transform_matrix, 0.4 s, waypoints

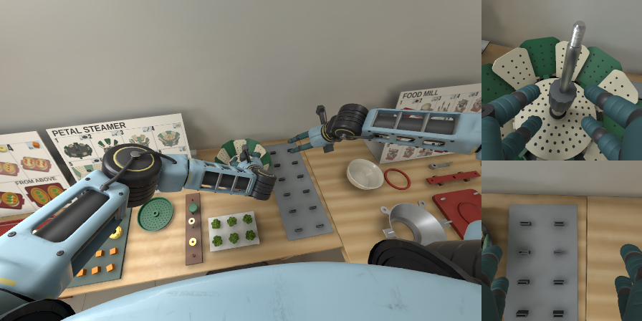R 495 -320 174, 42 2 -91, 4 -100 0, 112, tips 18 -66 131, 19 65 131, -19 65 132, -19 -65 131. L 498 -84 107, 77 8 -64, 18 -98 9, 42, tips 19 29 131, 19 -29 131, -19 -29 131, -19 29 131. Base. Head -9 57. Camera 123 -13 705, 53 -8 -84, -15 -99 0
right matrix: 0.905 0.041 0.424 0.495 0.038 -0.999 0.016 -0.320 0.424 0.002 -0.906 0.174; gripper: 0.112; thumb: 0.018 -0.066 0.131; index: 0.019 0.065 0.131; middle: -0.019 0.065 0.132; ring: -0.019 -0.065 0.131
left matrix: 0.616 0.181 0.766 0.498 0.187 -0.979 0.080 -0.084 0.765 0.094 -0.637 0.107; gripper: 0.042; thumb: 0.019 0.029 0.131; index: 0.019 -0.029 0.131; middle: -0.019 -0.029 0.131; ring: -0.019 0.029 0.131
base: 0.000 0.000 0.000
head: -0.152 0.998

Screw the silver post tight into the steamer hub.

right matrix: 0.905 0.041 0.424 0.495 0.038 -0.999 0.015 -0.320 0.424 0.003 -0.906 0.174; index: 0.019 0.066 0.132; middle: -0.019 0.066 0.131; ring: -0.019 -0.066 0.132
left matrix: 0.895 0.214 0.392 0.494 0.216 -0.976 0.040 -0.085 0.391 0.049 -0.919 0.114; middle: -0.019 -0.028 0.131; ring: -0.019 0.028 0.131
head: -0.150 0.998
